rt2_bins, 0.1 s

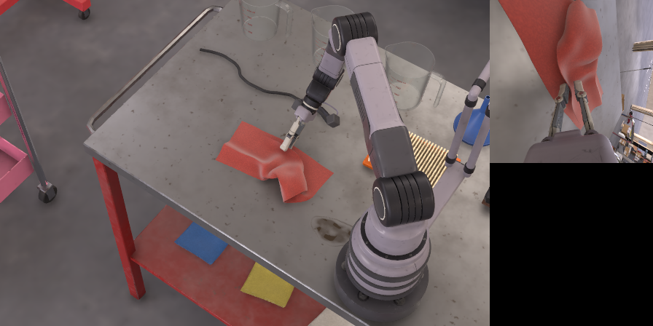R 366 -171 33, 8 69 -72, 10 71 69, 11. Camera -248 838 1656, 34 -46 -82, -81 -59 -1

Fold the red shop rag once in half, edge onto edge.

0 127 126 131 124 129 128 143
